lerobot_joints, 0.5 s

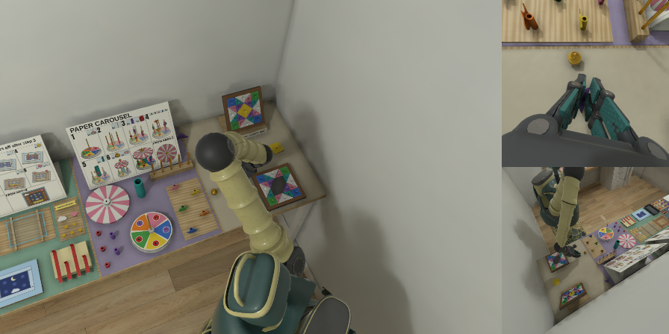R joints 144 1 -59 137 -100 62 27, 446 -496 862, 42 28 -86, 55 -84 0, 10. Torso joints 480. Base. Camera 63 311 2452, 18 -49 -85, -87 -49 10
{"j1.pos": 143.6, "j2.pos": 0.6, "j3.pos": -58.7, "j4.pos": 136.6, "j5.pos": -100.3, "j6.pos": 61.9, "j7.pos": 27.3, "grip.pos": 9, "t1.pos": 480.4, "forward.pos": 0.0, "left.pos": 0.0, "turn_left.pos": 0.0}

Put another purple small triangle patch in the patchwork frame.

{"j1.pos": 147.7, "j2.pos": 3.1, "j3.pos": -70.9, "j4.pos": 141.1, "j5.pos": -104.3, "j6.pos": 62.4, "j7.pos": 27.2, "grip.pos": 0, "t1.pos": 480.3, "forward.pos": 0.3, "left.pos": 0.0, "turn_left.pos": 0.0}
